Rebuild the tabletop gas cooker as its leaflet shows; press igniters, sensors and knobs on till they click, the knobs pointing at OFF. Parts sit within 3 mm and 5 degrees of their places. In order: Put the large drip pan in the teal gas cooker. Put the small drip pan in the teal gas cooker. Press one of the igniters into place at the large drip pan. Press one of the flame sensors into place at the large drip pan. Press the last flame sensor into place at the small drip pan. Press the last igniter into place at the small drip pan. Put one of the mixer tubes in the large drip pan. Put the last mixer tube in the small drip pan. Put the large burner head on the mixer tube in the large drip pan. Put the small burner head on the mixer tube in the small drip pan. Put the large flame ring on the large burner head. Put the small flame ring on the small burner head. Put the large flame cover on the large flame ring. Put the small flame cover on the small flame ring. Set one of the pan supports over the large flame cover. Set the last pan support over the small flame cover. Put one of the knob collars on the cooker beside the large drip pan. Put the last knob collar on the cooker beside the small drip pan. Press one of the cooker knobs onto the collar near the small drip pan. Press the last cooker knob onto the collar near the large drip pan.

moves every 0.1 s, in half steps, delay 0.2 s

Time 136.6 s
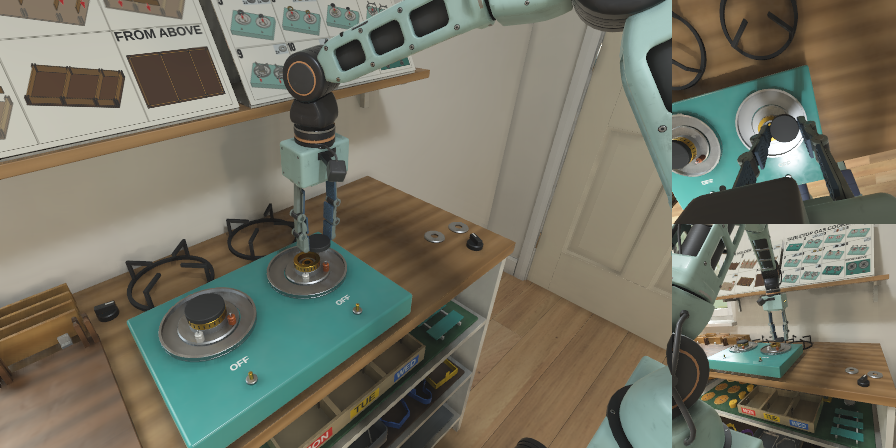C533 R489598393496600506576500565047e565500350

hold
hold
hold
hold
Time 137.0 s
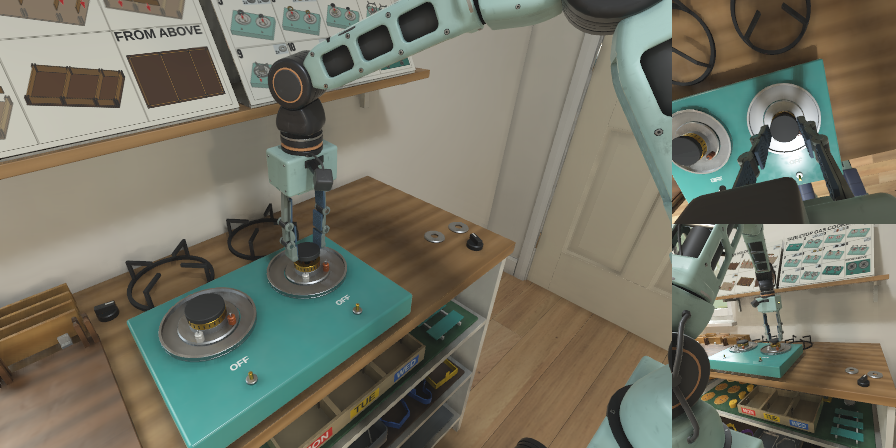C533 R487599390495600505576500565047e564500350

hold
R500506500
R498512501
R498512501
R500508500
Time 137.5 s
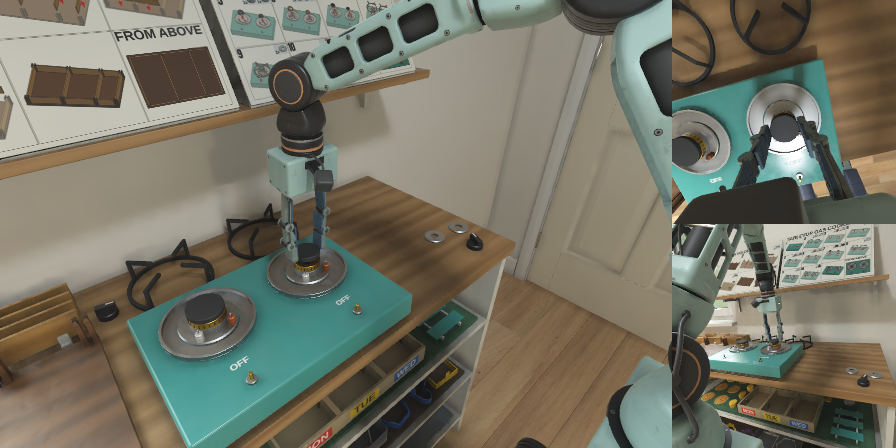C533 R487600390495600505576500565047e564500350

R502508499
R500508500
hold
R500504500
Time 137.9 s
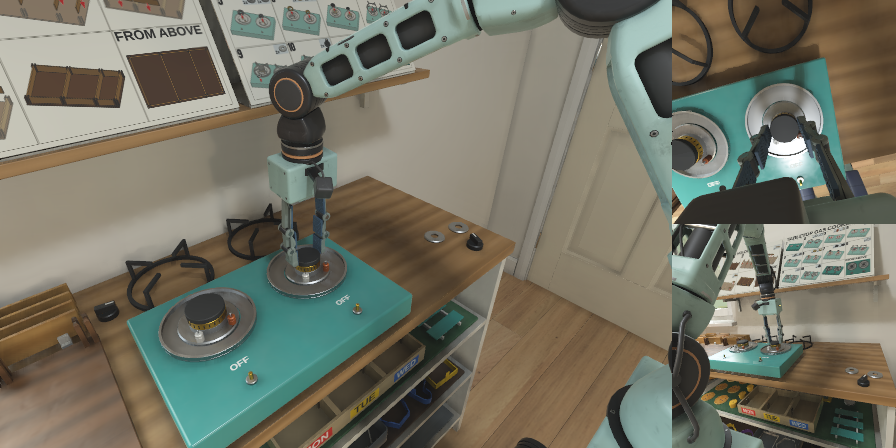C533 R487602390495600505576500565047e564501351

hold
hold
R500504500500500500514
R500504500500500500511
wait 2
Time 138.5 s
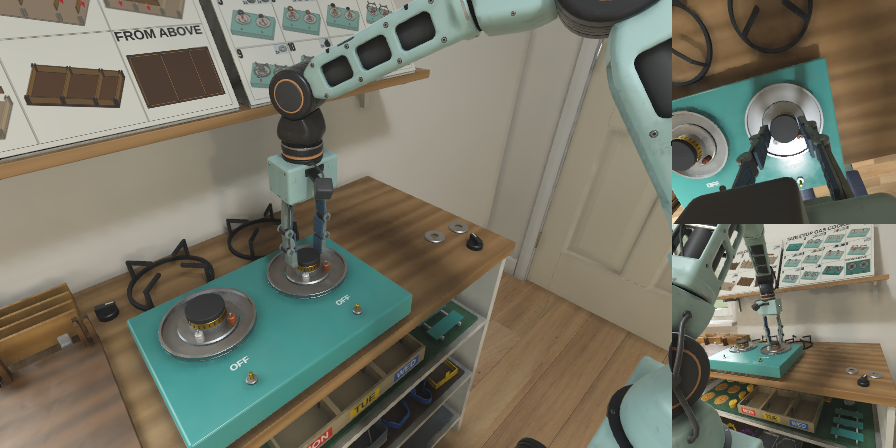C533 R487602390495600505576500565059e564501351

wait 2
R500492500
R498482501
R490478501501496502500
R478480504502492508500
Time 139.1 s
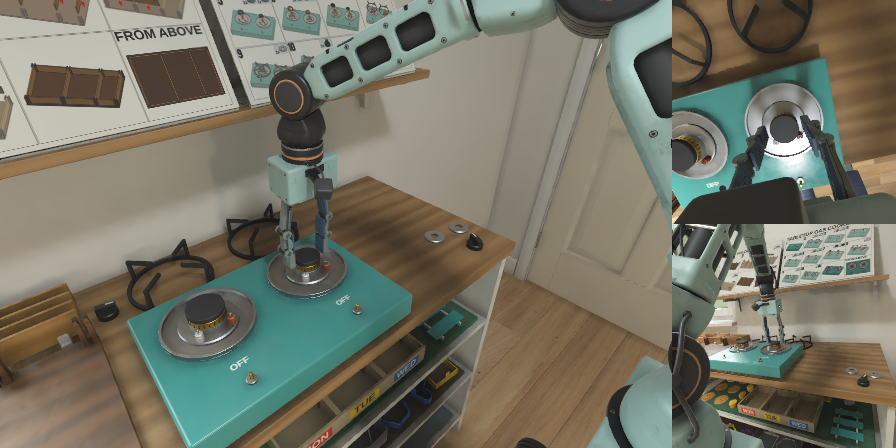C533 R487601390495600505576500565059e564500350

R458484506506484513500
R440488508509478516463
R428496509510474520500
R424502512511472524500
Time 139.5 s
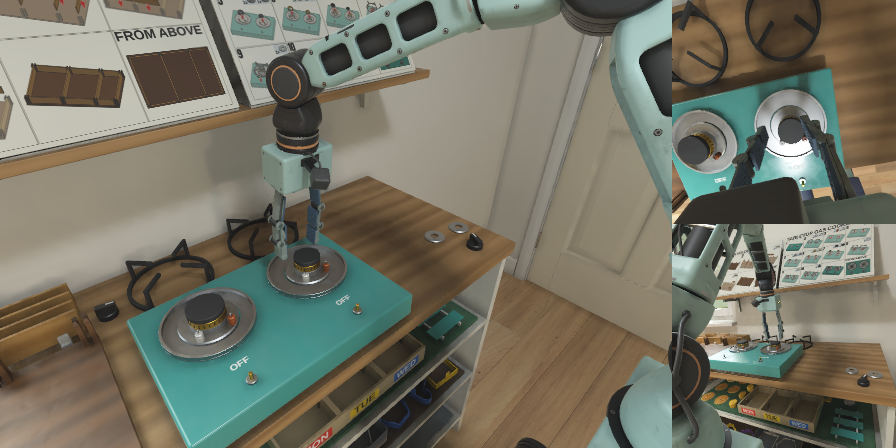C533 R482597391489599507571503570059e564500350

R426508512511470524500e497518524
R426510510513470523500e496522528
R426516510511472524500e492524529
R425518508511470524500
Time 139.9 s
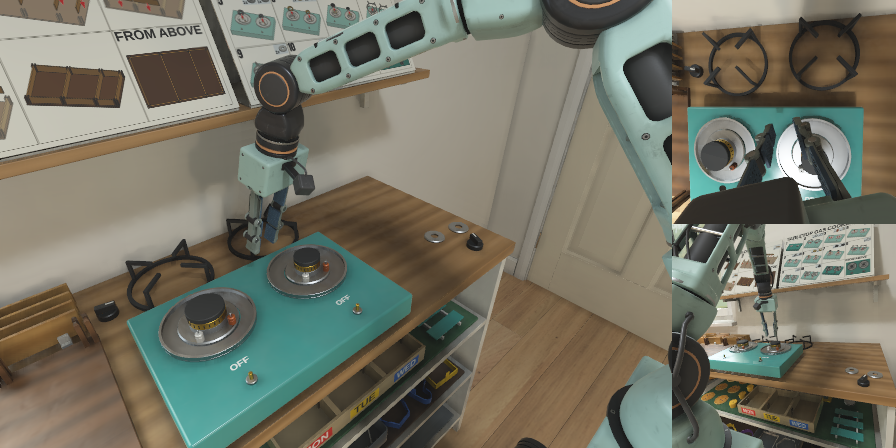C533 R465597393472595511554506584026e562504354

R426520512511470524500
R426520510511472524500
R426522510512472526500
R429522509511472524500
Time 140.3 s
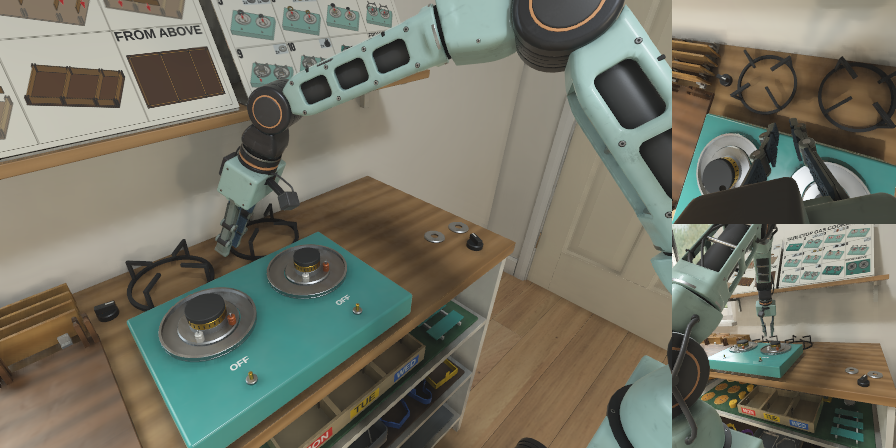C533 R449601395455588510533506594022e559510361

R442522509510476520500
R454522507507482515500
R474516504503490510500
R490512501502496506500
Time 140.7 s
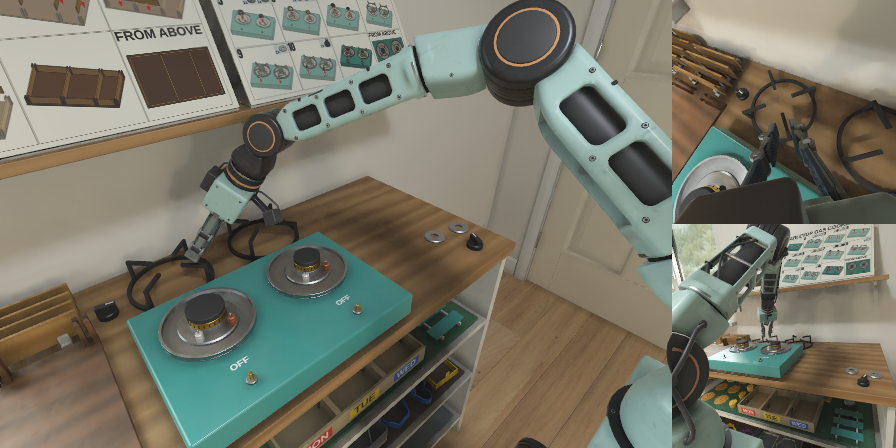C533 R434606397439579506513502599022e556521369

R500506500
hold
hold
hold
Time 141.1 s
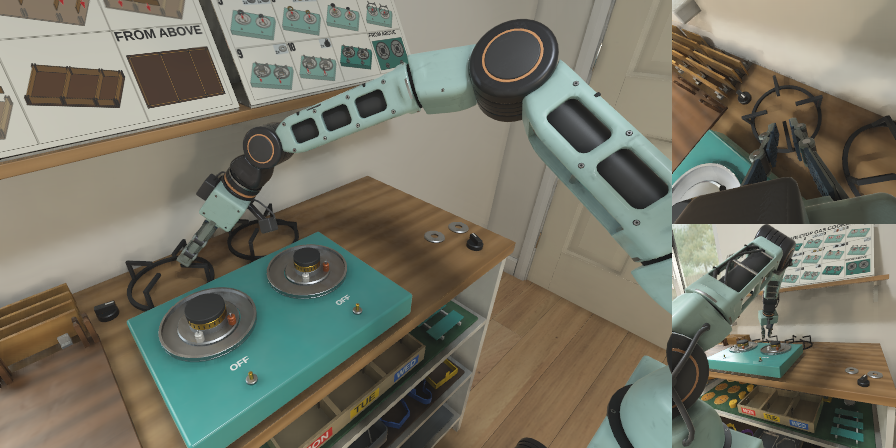C533 R430608398435576504508501600022e555525372

hold
R500514500
R502528499
R500530500
R498522501
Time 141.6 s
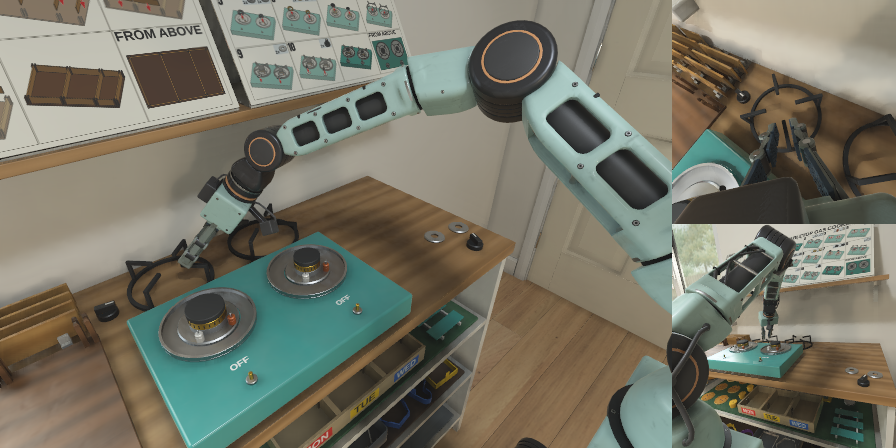C533 R431612398436576504508501600022e555526372

R498512501
R500506500500500500478
hold
R500502500
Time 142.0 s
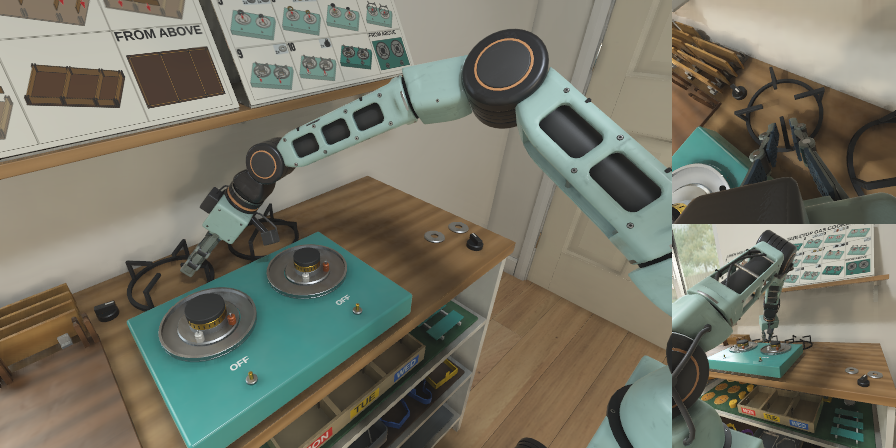C533 R430615398435576504508501600022e554528373

hold
hold
hold
hold
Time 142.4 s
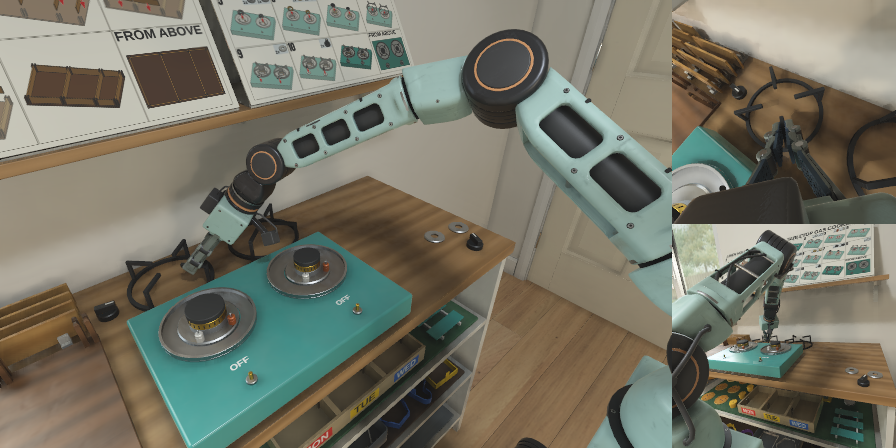C533 R430615398435576504508501600006e554528373

R500482500
R502460499
R509440489
R517438480
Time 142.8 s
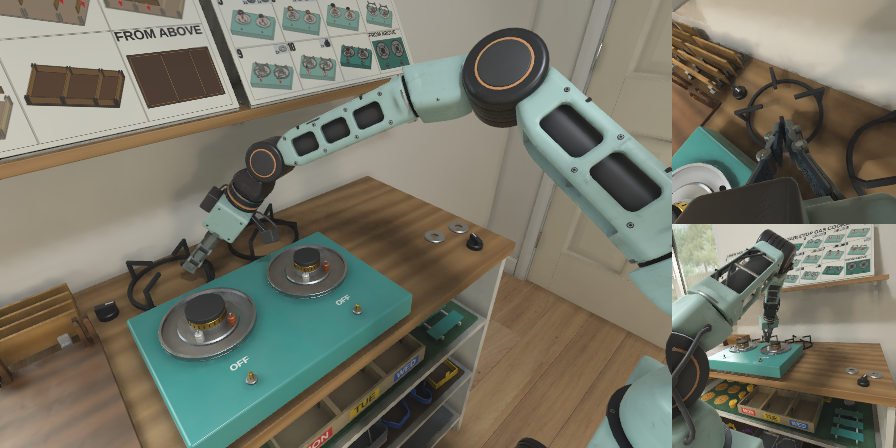C533 R430613398436577504508501600006e554527373

R512460484
hold
R500500500
hold
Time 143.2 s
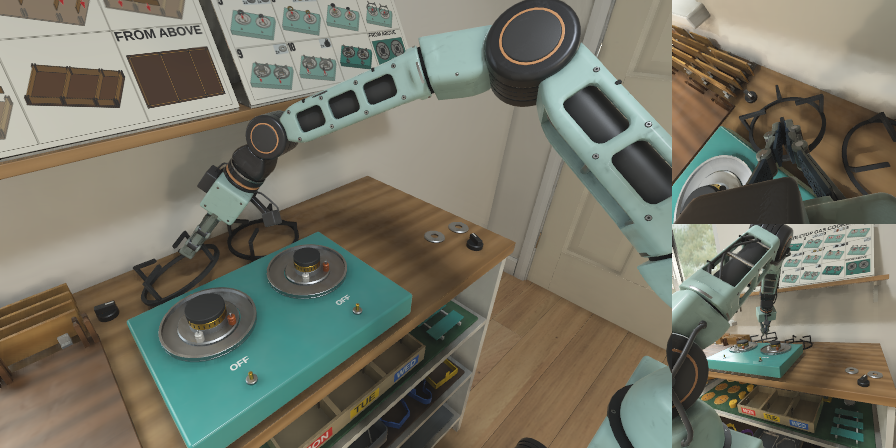C533 R433603395436577505508501600006e558520369

R502494499
R499476498500502500500
R500450494502508501500
R503424480506522505500
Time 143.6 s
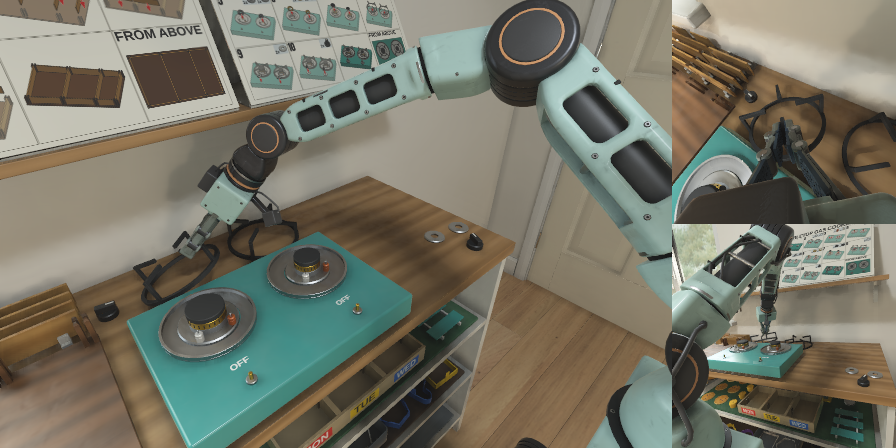C533 R433602395436577505509501600006e558519369

R509412466508536506500
R511426461511546507500e487412366
R511446461511550507500e478434363
R512462463509548508500e474456370
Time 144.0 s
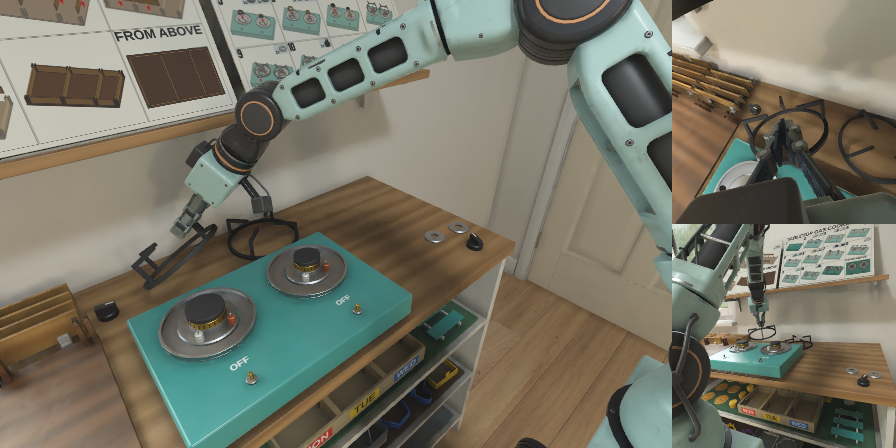C533 R434587390436574521528497596006e558507356

R512470465509546510500e474474385
R512478465511546509500
R512484465511548507500
R515488458511556509500
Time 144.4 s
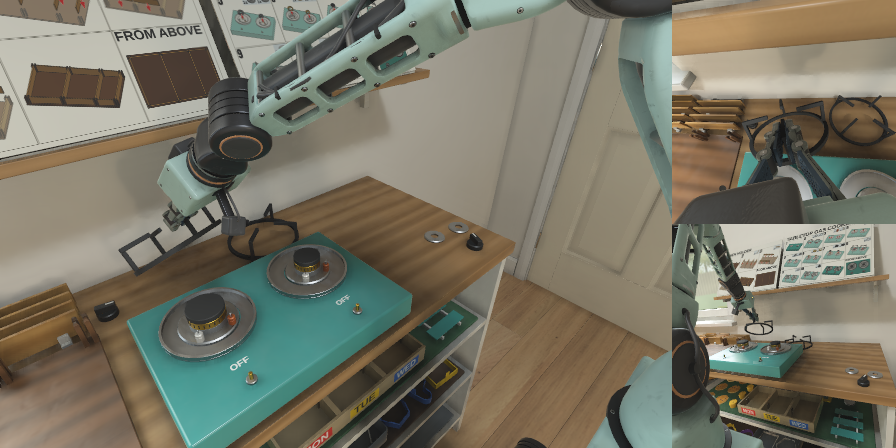C533 R437580382444568547560494580006e553496328

R517494453514566511500
R515500445516570512500
R514508443516570512500
R516514443516570510500
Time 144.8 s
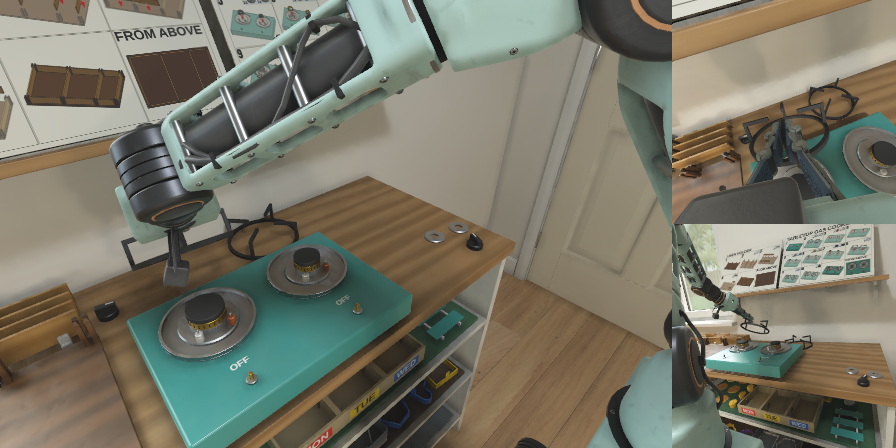C533 R440578370471559576592495539006e541502307

R520520440516566510500
R520528440512544507500
R518532442507520502500
R521534444
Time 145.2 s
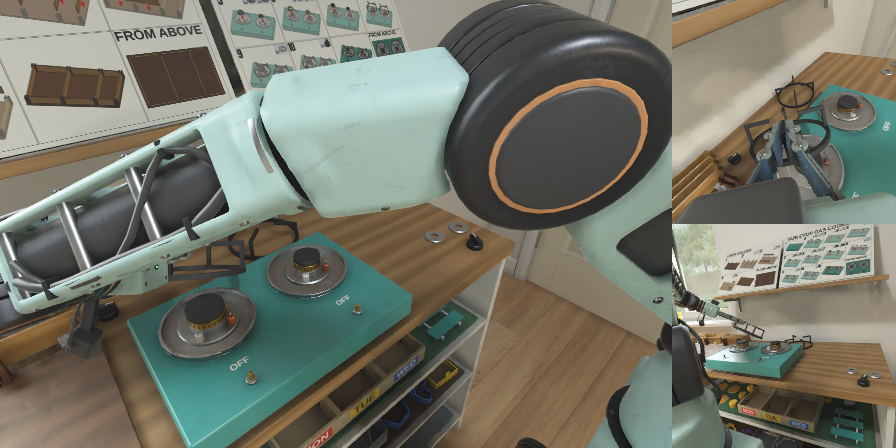C533 R443582359502551586600500498006e527515299

R518538442
R514546448
R510548464
R504542480
